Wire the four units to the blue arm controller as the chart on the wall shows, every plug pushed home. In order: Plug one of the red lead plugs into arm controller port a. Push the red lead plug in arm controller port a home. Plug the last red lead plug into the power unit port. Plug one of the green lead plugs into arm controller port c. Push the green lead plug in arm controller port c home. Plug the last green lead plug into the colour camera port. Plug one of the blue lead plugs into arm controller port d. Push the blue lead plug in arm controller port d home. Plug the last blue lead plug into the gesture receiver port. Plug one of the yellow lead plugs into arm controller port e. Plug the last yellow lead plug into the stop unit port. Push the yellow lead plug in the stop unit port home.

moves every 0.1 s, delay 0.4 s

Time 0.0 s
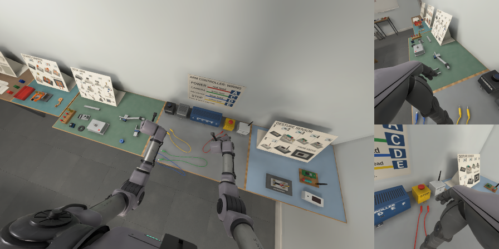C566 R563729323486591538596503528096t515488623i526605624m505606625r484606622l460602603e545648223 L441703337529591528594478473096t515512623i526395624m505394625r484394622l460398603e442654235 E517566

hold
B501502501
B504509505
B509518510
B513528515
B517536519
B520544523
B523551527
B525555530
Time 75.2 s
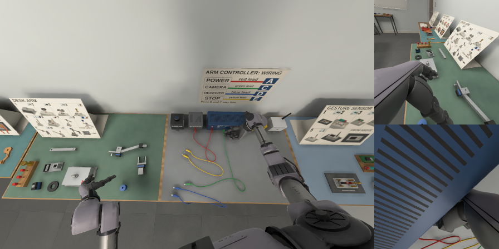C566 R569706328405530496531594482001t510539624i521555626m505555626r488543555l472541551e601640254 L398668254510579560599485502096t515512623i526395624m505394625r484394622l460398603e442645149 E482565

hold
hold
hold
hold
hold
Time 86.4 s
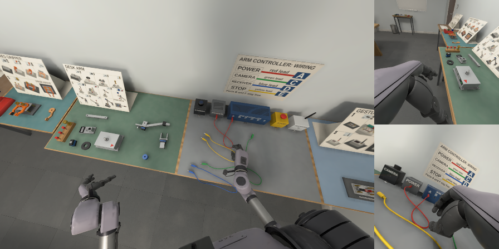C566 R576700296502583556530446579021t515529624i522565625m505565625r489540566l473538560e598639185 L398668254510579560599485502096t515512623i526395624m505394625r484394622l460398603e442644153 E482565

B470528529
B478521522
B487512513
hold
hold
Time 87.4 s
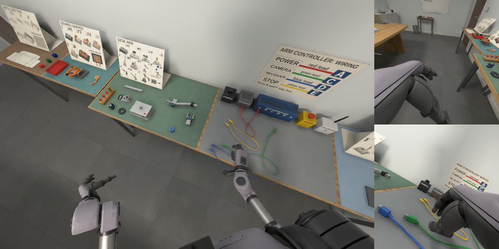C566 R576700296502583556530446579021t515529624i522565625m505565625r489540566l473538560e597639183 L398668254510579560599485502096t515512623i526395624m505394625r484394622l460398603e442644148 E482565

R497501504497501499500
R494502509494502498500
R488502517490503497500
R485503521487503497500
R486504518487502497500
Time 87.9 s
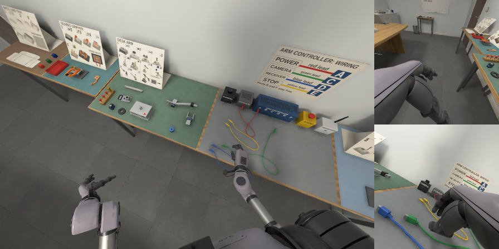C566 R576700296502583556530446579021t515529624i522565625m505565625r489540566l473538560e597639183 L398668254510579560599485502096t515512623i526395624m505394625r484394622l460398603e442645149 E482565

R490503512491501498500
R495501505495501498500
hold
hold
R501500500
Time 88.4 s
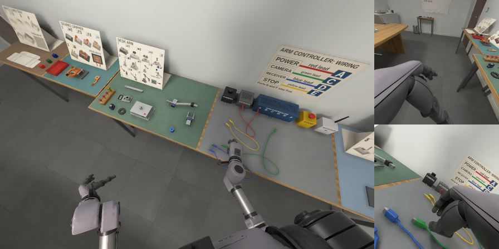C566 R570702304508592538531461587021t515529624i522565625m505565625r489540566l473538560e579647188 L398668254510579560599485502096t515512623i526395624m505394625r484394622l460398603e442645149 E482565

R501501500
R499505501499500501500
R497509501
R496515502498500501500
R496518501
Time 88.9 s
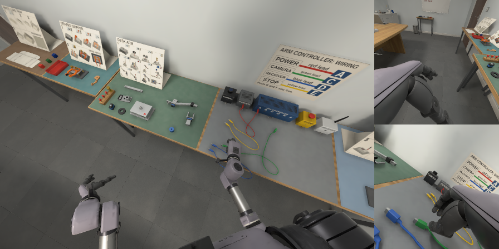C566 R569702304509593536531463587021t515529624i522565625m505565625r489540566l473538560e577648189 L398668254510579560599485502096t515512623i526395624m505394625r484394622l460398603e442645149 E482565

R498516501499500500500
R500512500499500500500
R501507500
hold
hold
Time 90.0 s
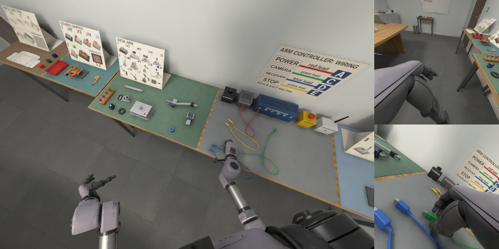C566 R568710305508594533532466589019t515530624i522565625m505565625r489540566l473538560e576649192 L398668254510579560599485502096t515512623i526395624m505394625r484394622l460398603e442644149 E482565

Rt500504500i500495500m500495500
R500501500t500499500i500499500m500494500
Rt500503499i500497499m500498499
Rt501512495i499493497m500495496r500501498l500500498
Rt502521492i499489496m500492495r500500497
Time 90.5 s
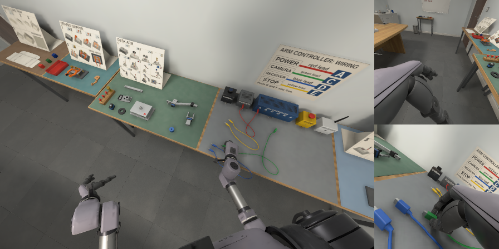C566 R568711305508594533532466589007t515536625i521558626m505557626r489540566l473538560e576649192 L398668254510579560599485502096t515512623i526395624m505394625r484394622l460398603e442644149 E482565

R500500500t502522491i499488495m500491495l500500497
R500497500t502514495i499492497m500494497r500500497
R501492500r500500497l500500498
R501485500t502514495m500493497l500500498
R500480500r500500497l500500498
R500482500
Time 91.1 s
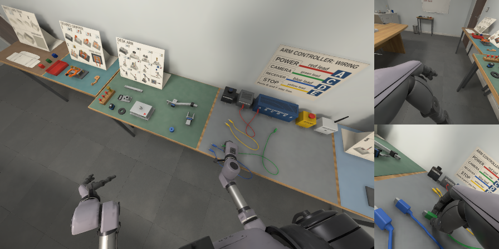C566 R568711305508594533532466589004t515538623i521557625m505556625r489540563l473538558e576649192 L398668254510579560599485502096t515512623i526395624m505394625r484394622l460398603e442644149 E482565

R500487500r500501497l500501498
R500494500
hold
Rr500501498l500501498
hold
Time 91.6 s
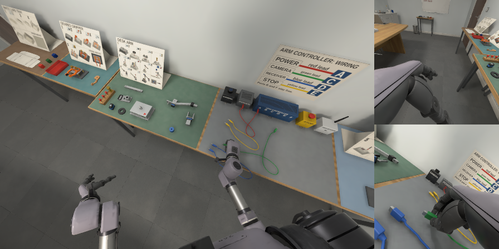C566 R568704305508594533531466589004t515537624i521557625m505556625r489540559l473538555e575649190 L398668254510579560599485502096t515512623i526395624m505394625r484394622l460398603e442644149 E482565

hold
hold
hold
R501500501
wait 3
R500499501498504504500t502518493i499490496m500492496r500501500l500501500
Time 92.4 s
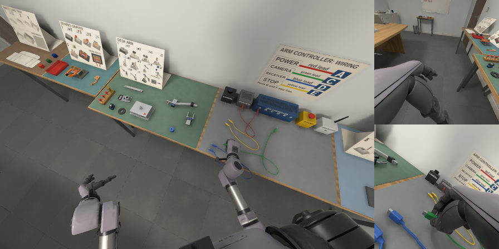C566 R568702305508594533532466588004t515537624i521557625m505556625r488542556l472539551e575648190 L398668254510579560599485502096t515512623i526395624m505394625r484394622l460398603e442644149 E482565

R501499503496508509500t503527488i499485494m500487493
R501498505494511513500t504530485i499483493m500486492
R501498505492513515500t504530485
R501498505491515517500t505534482i498481491m500484491
R501498506490517519500t504530485i499482492m500485492l500500499
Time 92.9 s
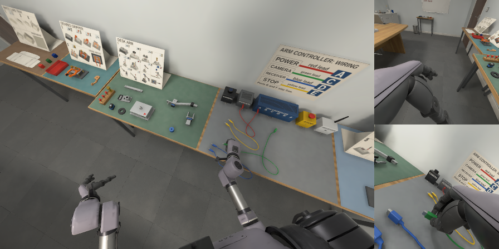C566 R568702305507594532534467588004t515537624i521557625m505555625r488542556l472540551e574649190 L398668254510579560599485502096t515512623i526395624m505394625r484394622l460398603e442644149 E482565

R502498505490517519500t505534482i498480491m500483491
R502498505489517519500t506537479i498478490m500481489
R502498505489517519500t507539477i498477489m500480488
R502498506490518519500
R502499505490517519500
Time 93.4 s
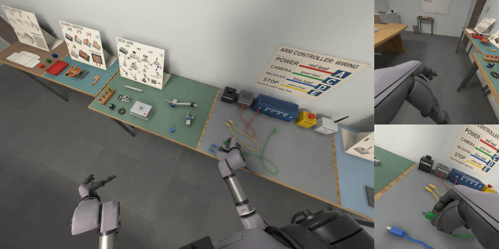C566 R568701307482597518564497577003t514539623i521557625m505555625r488543556l472540551e575652200 L398668254510579560599485502096t515512623i526395624m505394625r484394622l460398603e442644149 E482565

R502500504490517519500
R502499504489517520500
R502499504490517519500
R502499505490517519500
R502500504490517519500
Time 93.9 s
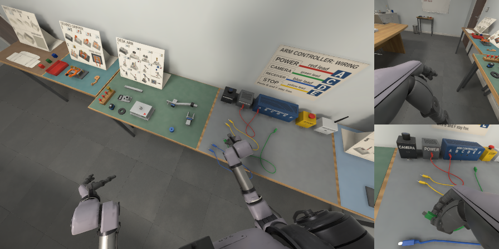C566 R568701309456589512578531554002t514539623i521557625m505555625r488543556l472540550e584652209 L398668254510579560599485502096t515512623i526395624m505394625r484394622l460398603e442644149 E482565

R502500504490516519500
R502500503491514517500
R501500502493512514500
R501500501495509511500
R501500501497505506500t506537480i498478490m500482490
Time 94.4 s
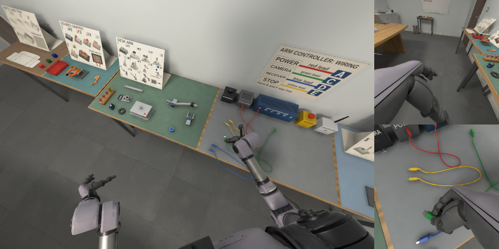C566 R567700312431571515573566520002t514539623i521557625m505555625r488543556l472540550e600648218 L398668254510579560599485502096t515512623i526395624m505394625r484394622l460398603e442644149 E482565

Rt505530485i498482492m500485492
Rt504529487i499482493m500486493
Rm500485492
Rt504529486 B501499499
B505495496
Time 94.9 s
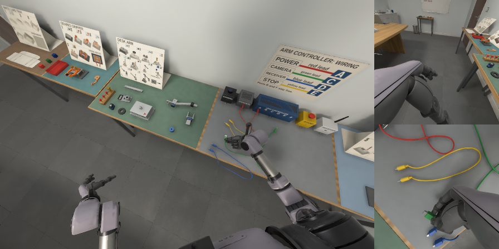C566 R567699313420556522558582499002t514539623i521557625m505555625r488543556l472540550e611642222 L398668254510579560599485502096t515512623i526395624m505394625r484394622l460398603e442644149 E482565

R500500500 B512488488
B520479479
B528471471
B535464465
B540458460
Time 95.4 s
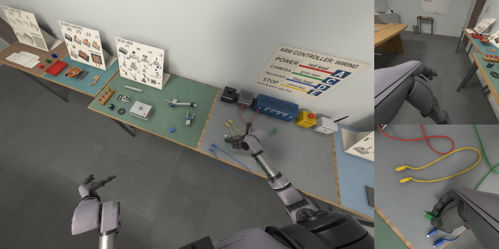C566 R567699313420556522557582499002t514538624i521557626m505555625r488543556l472540550e611642222 L398668254510579560599485502096t515512623i526395624m505394625r484394622l460398603e442644149 E482565

B544452455
B545450453
B545451453
B544452454
B541457458
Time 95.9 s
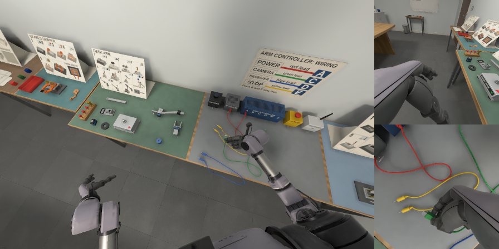C566 R567699313420556522557582499002t514538624i521557626m505555625r488543556l472540550e611642222 L398667254510579560599485502096t515512623i526395624m505394625r484394622l460398603e442644149 E482565

B537461462
B532467467
B524475475
B516483483
B507492493
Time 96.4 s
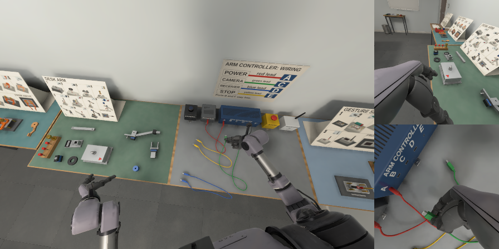C566 R568699313420556522557582499002t514538624i521557626m505555625r488543556l472540550e611642222 L398668254510579560599485503096t515512623i526395624m505394625r484394622l460398603e442645149 E482565

hold
hold
hold
hold
hold
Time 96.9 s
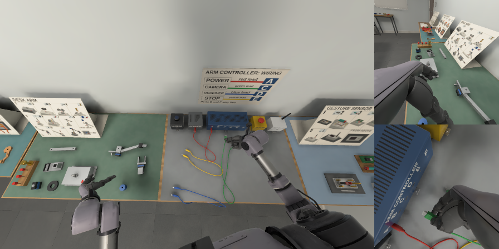C566 R568699313420556522558582499002t514538624i521557626m505555625r488543556l472540550e611642222 L398668254510579560599485503096t515512623i526395624m505394625r484394622l460398603e442645149 E482565

hold
R501503503498499504500
R502506508496497509500
R505509514494494515500t505532484i498480491m500484491
R506512518493493520500t506536481i498478490m500482490
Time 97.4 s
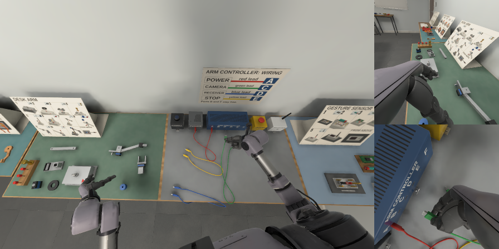C566 R567699313420556522558582499002t514538624i521557626m505555625r488543556l472540550e611642222 L398668254510579560599485502096t515512623i526395624m505394625r484394622l460398603e442644149 E482565

R506513520492493521500t506539478i498476489m500480489
R505512521492493520500t507541476i498475488m500479488
R503506521495496513500
R501501519499498505500
R500501513t507539478i498477489m500480488
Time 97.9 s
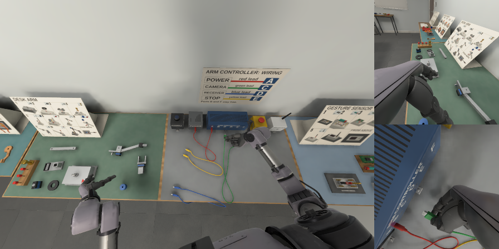C566 R568703318409540512540591495002t514539624i521557626m505555625r488543556l472540550e614639232 L398668254510579560599485502096t515512623i526395624m505394625r484394622l460398603e442645149 E482565

R500501511t505532484i498480491m500484491
R500500509t505531485i498481492m500485492
R500499508
R500498507500501499500
R500497508t506535482i498479490m500483490
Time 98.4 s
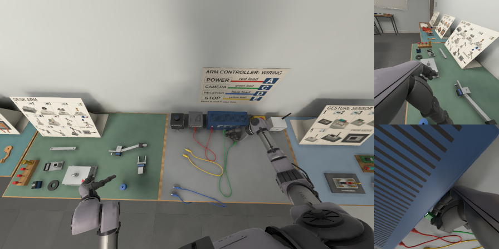C566 R569705327402522504521597491001t514539624i521556626m505553625r488543556l472540550e607639249 L398668254510579560599485503096t515512623i526395624m505394625r484394622l460398603e442645149 E482565

R500496509t507539479i498477489m500481489
Rt508542475i498475487m500479487
hold
hold
R500497506i498475488
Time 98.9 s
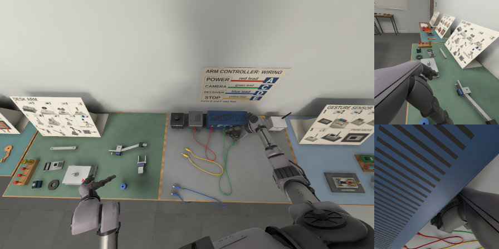C566 R569705329403523503522597490002t514538624i521556626m505554625r488543556l472540550e605639252 L398668253510579560599485502096t515512623i526395624m505394625r484394622l460398603e442644149 E482565

R500498504
R500499501
R500500498
R500500492
R500500485t507539478i498476489m500480489
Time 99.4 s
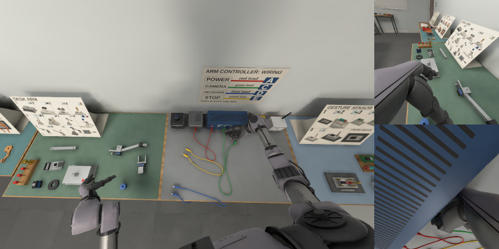C566 R569705329403523503522597490001t513539624i521556626m505554625r488543556l472540550e605639252 L398668254510579560599485502096t515512623i526395624m505394625r484394622l460398603e442644149 E482565

R501500484t506532484i498480491m500484491
R500500487t505531485m500485492
R500499494500500501500
Ri498480492
hold
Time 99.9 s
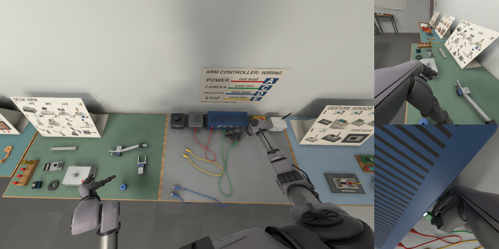C566 R569705325403523504523597490001t514539624i521556626m505553625r488543556l472540550e607640247 L398668254510579560599485502096t515512623i526395624m505394625r484394622l460398603e442644149 E482565

R500500500
hold
hold
R500500499
hold
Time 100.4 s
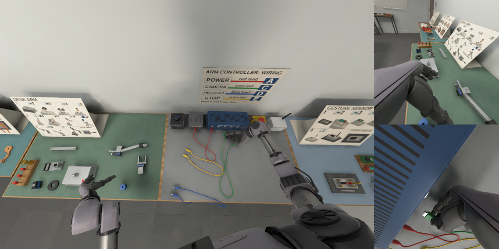C566 R569705323403522504522597490002t514538624i521556627m505553625r488543556l472540550e610639244 L398668254510579560599485502096t515512623i526395624m505394625r484394622l460398603e442644149 E482565

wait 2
R500500504498499497500
R499500508495498494500
R498499514493497491500t506534483i498479490m500483490
R498498515493496490500t505533484i498480491m500484491
R499498513495497492500t506534483i498479490
